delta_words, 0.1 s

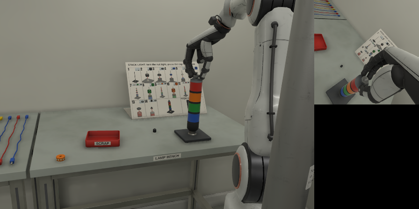R 170 187 1104, 0 100 -1, -68 1 74, 27, tips 22 44 176, 33 92 178, 9 91 177, -14 60 80, -32 59 72. Camera 461, 1 28 96, 100 -4 0

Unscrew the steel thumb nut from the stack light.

R left 1 up 1 tipaway 1 cw 16 open 2t500498500i500501500m500500500r501497509l500498508
